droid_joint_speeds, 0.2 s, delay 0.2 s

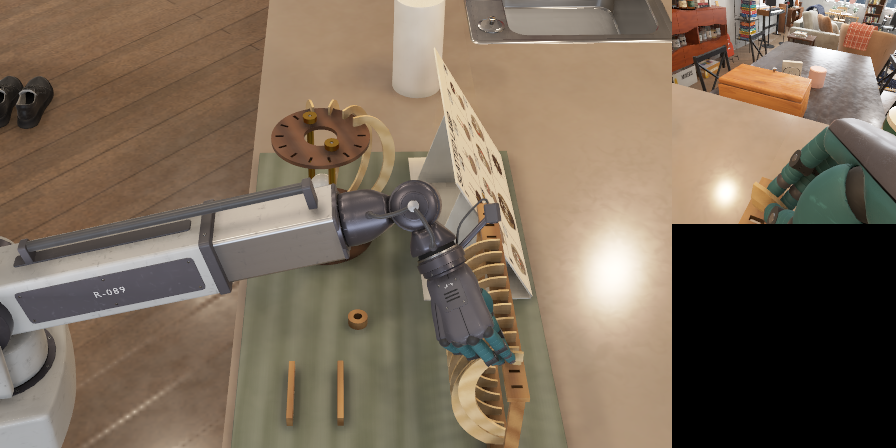R joints 14 104 148 -39 -77 102, 725 -282 1194, 50 -14 -86, -26 -97 0, 0, tips 16 41 121, 23 59 122, 7 54 123, -8 28 64, -17 31 56. Torso joints 709. Base. Camera 277 -1150 2233, 19 74 -65, 97 -26 -1

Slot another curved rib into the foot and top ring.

[-0.01, 0.02, 0.006, 0.00, -0.02, -0.01, 1.00, 0.000, 0.000, 0.000, 0.000, 0.000, 0.000, 0.000, 0.000, 0.000, 0.000, 0.000, 0.000, 0.000, 0.000, 0.000, 0.000, 0.000, 0.000, 0.00]
